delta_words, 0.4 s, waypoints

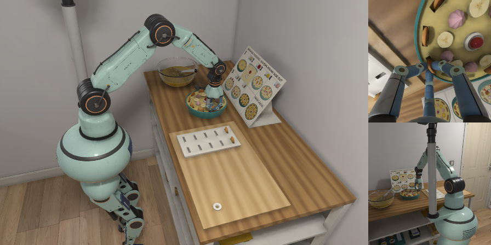R 150 852 1160, 0 100 4, 72 -2 70, 8, tips 0 -12 146, 12 6 147, -10 5 146. Base. Camera 921, 0 63 77, 100 0 0

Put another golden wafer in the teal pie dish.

R down 7 close 8t500501499i493495496m502502500 B500500500
